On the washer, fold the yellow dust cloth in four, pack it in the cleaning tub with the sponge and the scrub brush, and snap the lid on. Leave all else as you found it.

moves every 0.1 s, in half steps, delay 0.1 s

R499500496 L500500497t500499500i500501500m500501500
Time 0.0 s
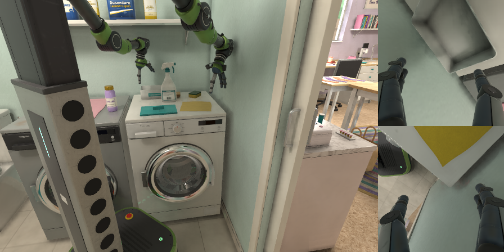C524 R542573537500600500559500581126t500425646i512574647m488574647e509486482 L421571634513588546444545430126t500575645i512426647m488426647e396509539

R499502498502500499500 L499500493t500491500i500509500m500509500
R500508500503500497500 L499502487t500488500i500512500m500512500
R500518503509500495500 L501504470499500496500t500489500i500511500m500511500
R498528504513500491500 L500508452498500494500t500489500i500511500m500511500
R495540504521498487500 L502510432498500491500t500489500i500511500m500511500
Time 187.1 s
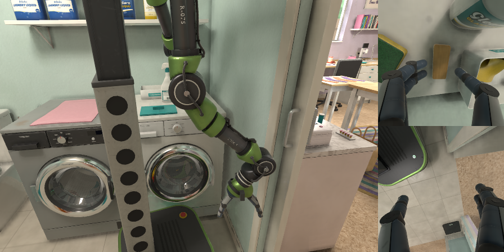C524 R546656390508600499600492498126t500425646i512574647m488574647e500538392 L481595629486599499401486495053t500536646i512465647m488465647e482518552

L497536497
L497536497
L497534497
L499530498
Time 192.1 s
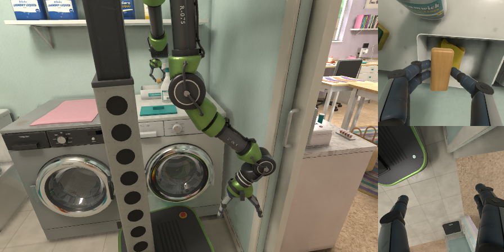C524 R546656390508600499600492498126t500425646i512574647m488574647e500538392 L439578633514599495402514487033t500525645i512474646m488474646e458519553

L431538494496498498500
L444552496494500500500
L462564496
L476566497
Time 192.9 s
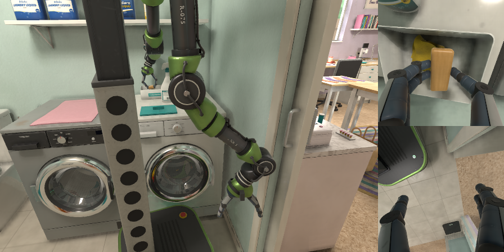C524 R546656390508600499600492498126t500425646i512574647m488574647e500538392 L429591633515598491402514486033t500525645i512474646m488474646e453514557

hold
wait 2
L500506497
L500508497
L500514497
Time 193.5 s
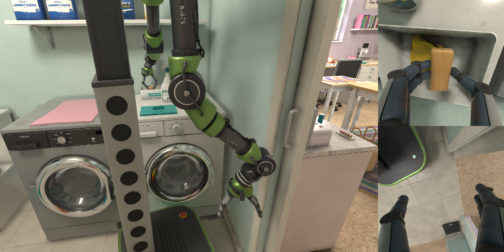C524 R546656390508600499600492498126t500425646i512574647m488574647e500538392 L429592633515599492402514486033t500525645i512474646m488474646e453514558

L500518497501500502500
L499524498
L499528498501500504500
L499530498
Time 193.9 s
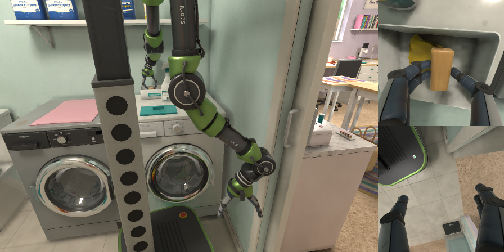C524 R546656390508600499600492498126t500425646i512574647m488574647e500538392 L429594633514599492402513486033t500525645i512474646m488474646e453514558

L500530497501500504500
L500528497
L499526498503500503500
L499520498
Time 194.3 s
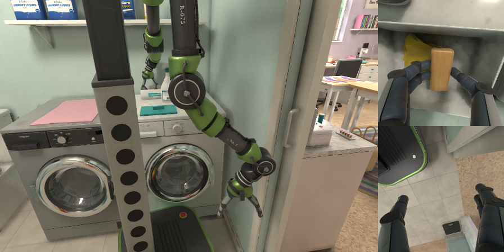C524 R546656390508600499600492498126t500425646i512574647m488574647e500538392 L428599632512599492402511486033t500525645i512474646m488474646e453513559

L499516498
hold
hold
hold
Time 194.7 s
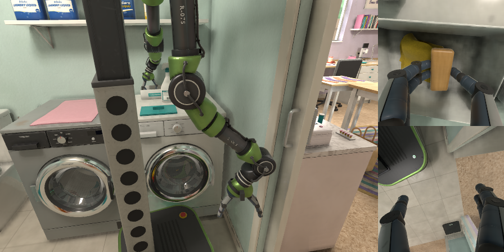C524 R546656390508600499600492498126t500425646i512574647m488574647e500538392 L428600633512599493402511486033t500525645i512474646m488474646e453512560

hold
hold
L500506497
L500508497
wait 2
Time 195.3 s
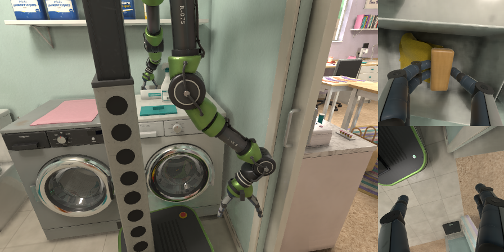C524 R546656390508600499600492498126t500425646i512574647m488574647e500538392 L428601632512599493402511486033t500525645i512474646m488474646e453512560

hold
Lt500492499i500509498m500509498
Lt500497499i500503499m500503499
Lt500501500i500499500m500499500
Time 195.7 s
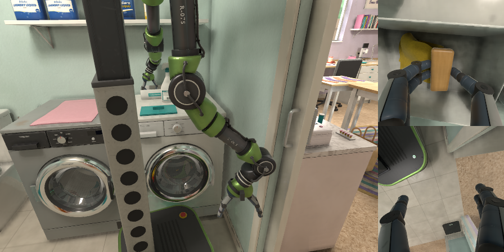C524 R546656390508600499600492498126t500425646i512574647m488574647e500538392 L428601632512599493402511486034t500526645i512474646m488474646e453512560

Lt500502499i500498500m500497500
Lt500503500i500497500m500496500
Lt500503500i500496500m500496500
Li500497500m500498500
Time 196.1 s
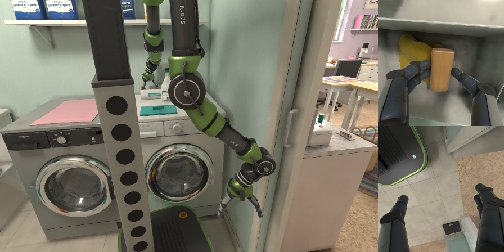C524 R546656390508600499600492498126t500425646i512574647m488574647e500538392 L428601632512599493402511486041t500529645i512471646m488471646e453512560

Lt500502500m500499500
Lt500502500
hold
hold
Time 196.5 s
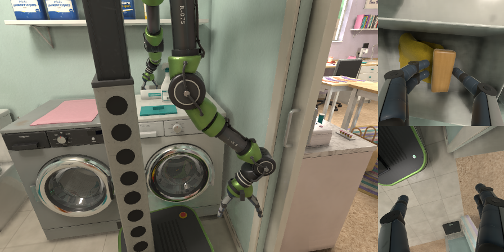C524 R546656390508600499600492498126t500425646i512574647m488574647e500538392 L428601632512599493402511486044t500531645i512470646m488470646e453512560

L500500500
L502496499
L502486499
L502476499502500499500
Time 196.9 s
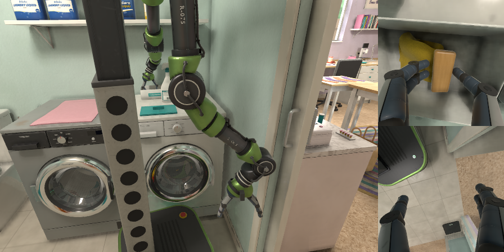C524 R546656390508600499600492498126t500425646i512574647m488574647e500538392 L428600632512599493402511486044t500531645i512470646m488470646e453513560

L502466499
L502458499503498497500
L503456497503496497500
L503454497506494498500m500499500
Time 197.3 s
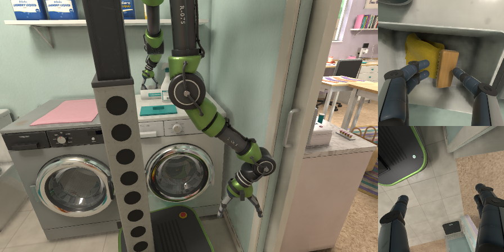C524 R546656390508600499600492498126t500425646i512574647m488574647e500538392 L429594633513599494402512486044t500531645i512470646m488470646e454516556

L506454500506490498500t500501500
L508456501509486498500
L510458502509482498500
L511464501510482496500
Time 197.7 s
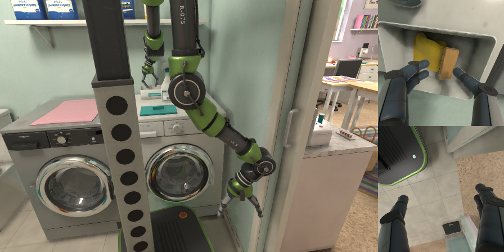C524 R546656390508600499600492498126t500425646i512574647m488574647e500538392 L430587633514599499403513480045t500532645i512470646m488469646e454518553

L510472499507484496500
L507482499506488498500
L504490499
hold
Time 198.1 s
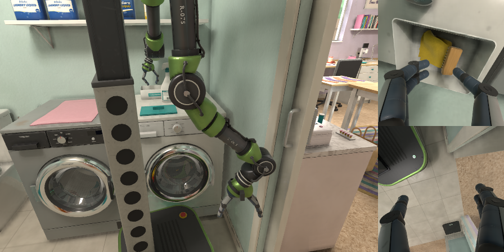C524 R546656390508600499600492498126t500425646i512574647m488574647e500538392 L431583633515599504405515473046t500532645i512470646m488469646e455520551

hold
hold
L503502500502496499500t500505500i500495500m500495500
L507502499502492499500t500513500i500486500m500487500
L517500501504482499500t500516500i500483500m500484500
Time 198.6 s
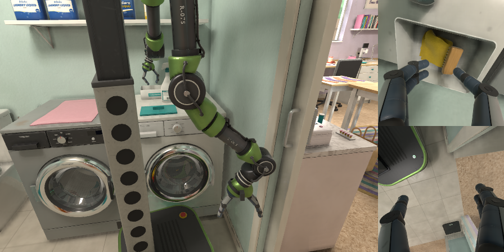C524 R546656390508600499600492498126t500425646i512574647m488574647e500538392 L432582633515599505406516471055t500537645i512465646m488465647e455520551

L527500503507474499500
L535496507511464498500t500507500m500493500
L541494507514456498500
L543492507514452498500
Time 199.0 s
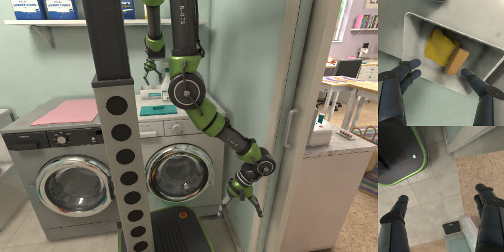C524 R546656390508600499600492498126t500425646i512574647m488574647e500538392 L437581635514598512412518457079t500549645i512452646m488453647e457521550

L548494506514450498500
L549494508513450499500
L548496506513450499500
L549494508511452498500
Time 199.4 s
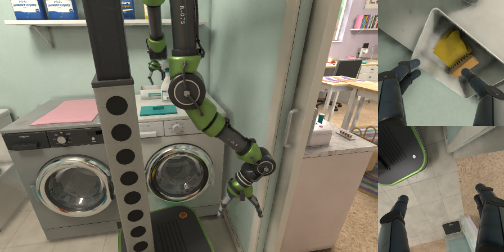C524 R546656390508600499600492498126t500425646i512574647m488574647e500538392 L444580636510597523426523437080t500549645i512452646m488452647e460522549

L548496509510452496500
L548498509508452493500
L548500509506452492500
L548500509505454488500
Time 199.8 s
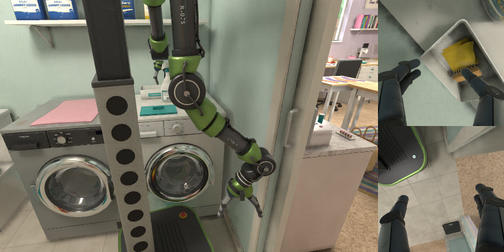C524 R546656390508600499600492498126t500425646i512574647m488574647e500538392 L451579638505595530445528421080t500549645i512452646m488452647e462522549

L548502506505456488500
L546502505504456486500
L548504506505456485500
L546504507507458486500
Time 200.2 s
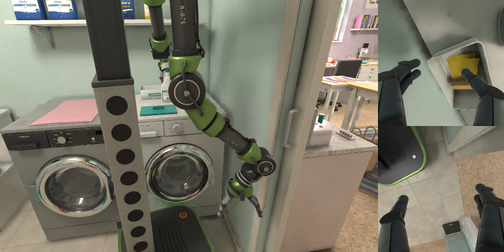C524 R546656390508600499600492498126t500425646i512574647m488574647e500538392 L459579639504594534468533411080t500549645i512452646m488452647e464521550

L546504507507458486500
L548504506508458488500
L549504505508456488500
L551506503506456489500
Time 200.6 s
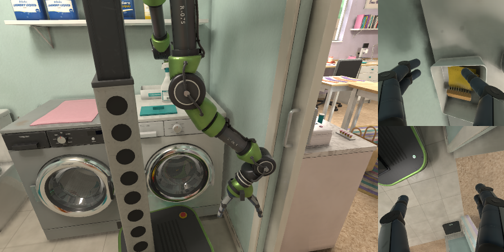C524 R546656390508600499600492498126t500425646i512574647m488574647e500538392 L466579641502592538491538408080t500549645i512452646m488452647e465521550

L554506501504456489500
L555508499502456490500
L558508497499456490500
L561510494495456491500
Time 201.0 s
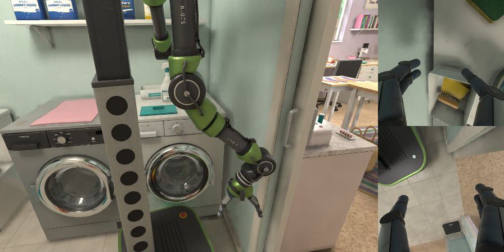C524 R546656390508600499600492498126t500425646i512574647m488574647e500538392 L475580641497592539515539409080t500549645i512452646m488452647e468522549

L563510493494456490500
L566512490492454491500
L565512489491454489500
L565512489492454488500
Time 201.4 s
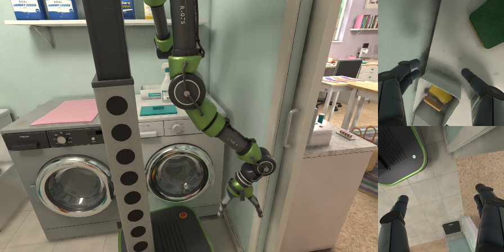C524 R546656390508600499600492498126t500425646i512574647m488574647e500538392 L485581640492594534539535414080t500549645i512452646m488452647e471521550

L565512489492454488500
L565518486492454488500
L566522485491454489500
L566528482491456492500
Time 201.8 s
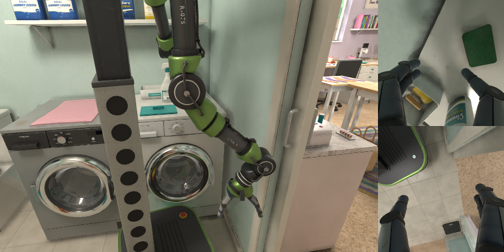C524 R546656390508600499600492498126t500425646i512574647m488574647e500538392 L495583638490595528561528426080t500549645i512452646m488452647e474520551

L567532479488458495500
L564536476486460496500
L561538476485464498500
L554536477485468498500
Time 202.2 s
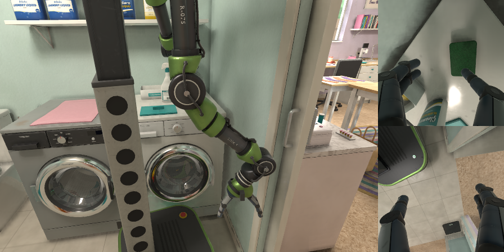C524 R546656390508600499600492498126t500425646i512574647m488574647e500538392 L505588635487597518576522439080t500549645i512452646m488452647e478518552

L548534479486472499500
L537528481489478499500
L525520486493484498500
L513512491
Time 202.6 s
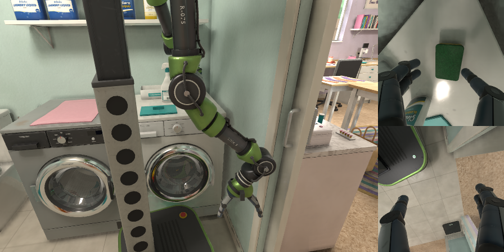C524 R546656390508600499600492498126t500425646i512574647m488574647e500538392 L511592632485598510584518448080t500549645i512452646m488452647e481516555

hold
L502504496500498500500
hold
hold
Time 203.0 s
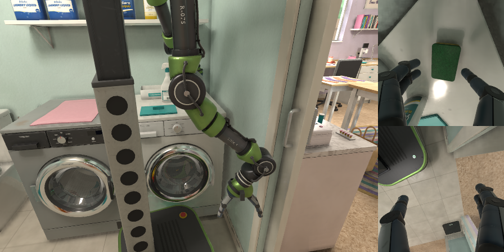C524 R546656390508600499600492498126t500425646i512574647m488574647e500538392 L512593631485598509585517450080t500549645i512452646m488452647e482516555

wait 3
L499502498
hold
hold
L499504498
L499508498
L499516498499500498500
L497522497
L497530497
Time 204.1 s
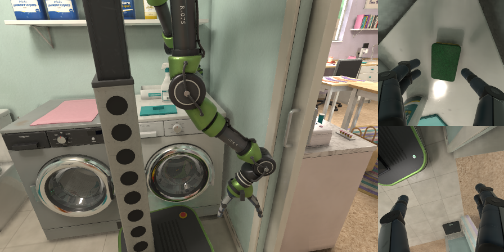C524 R546656390508600499600492498126t500425646i512574647m488574647e500538392 L512594631485599508585517450080t500549645i512452646m488452647e482515555

L497534497500498497500
L497536497499498496500
L499538498
L497534497
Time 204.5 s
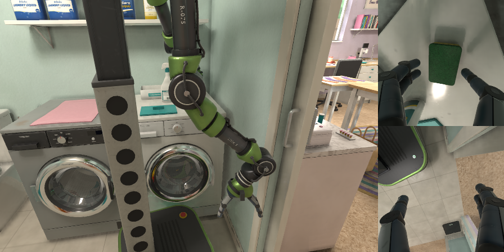C524 R546656390508600499600492498126t500425646i512574647m488574647e500538392 L512599631486599508585516450080t500549645i512452646m488452647e482513557

L497532497499500498500
L499524498
L499518498499500498500
hold
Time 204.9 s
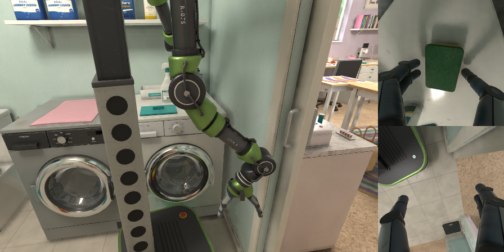C524 R546656390508600499600492498126t500425646i512574647m488574647e500538392 L512603631487599507586515450080t500549645i512452646m488452647e482511560

L499508498
hold
hold
hold
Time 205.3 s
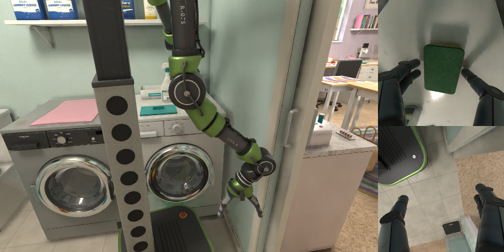C524 R546656390508600499600492498126t500425646i512574647m488574647e500538392 L512604631488599507586514450080t500549645i512452646m488452647e483510561

hold
Lt500494500i500505500m500505500
hold
Lt500494500i500505500m500505500
Lt500495500i500505500m500505500
Lt500495500i500505500m500505500
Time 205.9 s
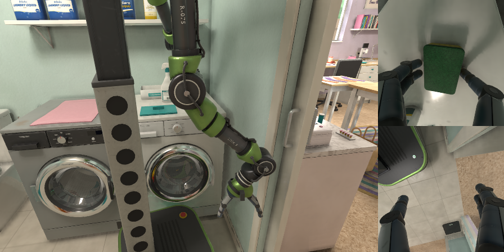C524 R546656390508600499600492498126t500425646i512574647m488574647e500538392 L512604631488599507586514450069t500543645i512457646m488457647e483510561

Lt500495500i500505500m500505500
Lt500495500i500505500m500505500
Lt500495500i500505500m500505500
Lt500495500i500505500m500505500
Lt500495500i500505500m500505500
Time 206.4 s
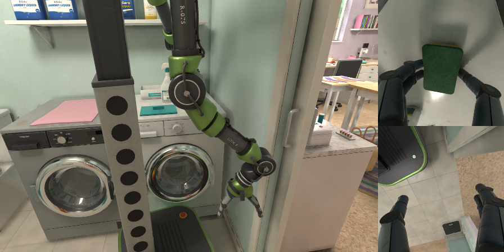C524 R546656390508600499600492498126t500425646i512574647m488574647e500538392 L512604631488599507586514450055t500536646i512464647m488464647e483510561

Lt500495500i500505500m500505500
Lt500495500i500505500m500505500
Lt500495500i500505500m500505500
Lt500495500i500505500m500506500
Lt500500499i500505500
L499500498i500505500m500506500
L499494498i500505500
L500482500502498499500t500500501i500506499m500506499
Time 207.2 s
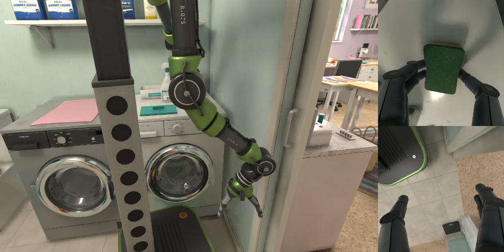C524 R546656390508600499600492498126t500425646i512574647m488574647e500538392 L512604631488599507586514450053t500537645i512467647m488468647e482510560

L498466501503496500500m500507499
L498450504506494500500t500499500i500506499
L498438504504494502500t500500499i500505500m500506500
L495430504506492500500i500505500m500506499
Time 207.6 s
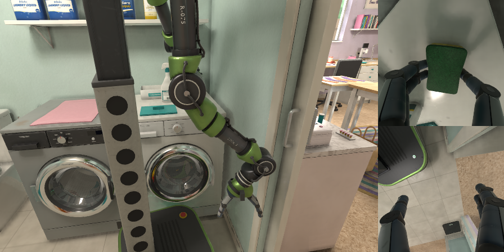C524 R546656390508600499600492498126t500425646i512574647m488574647e500538392 L512598632487599508587515452052t500540646i512471647m488471647e481515555

L490428506506488500500i500505500m500506500
L475434508504482499500t500499500i500506500m500507499
L458444513505476496500t500499500
L444456515503470495500t500499500i500506499m500507499
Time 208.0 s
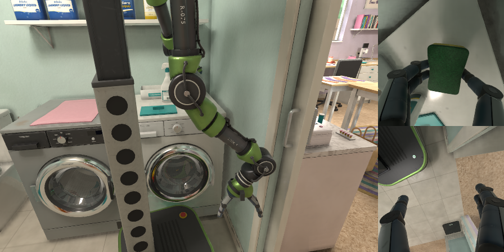C524 R546656390507600499600492498126t500425646i512574647m488574647e500538392 L510587633487599510590516459052t500543645i512474647m488475647e479519552

L435466517505466493500t500499500i500506499
L431472518505462493500t500499500i500506499m500506499
L426476519503462492500t500499500m500506499
L425478518503464492500t500499500i500506500m500506500
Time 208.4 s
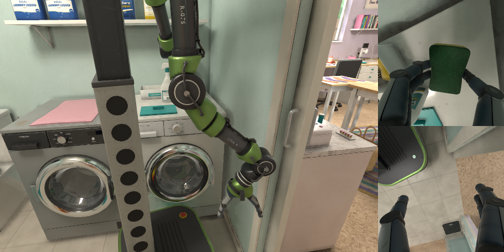C524 R546656390508600499600492498126t500425646i512574647m488574647e500538392 L500581636489599510596513476051t500546645i512477647m488478647e474521549

L424482513503468492500t500499500m500506500
L423486509503472495500t500499500i500506499m500506499
L422488505503474495500t500499500i500507499m500508499
L421492500503478495500t500499500i500507499m500508499
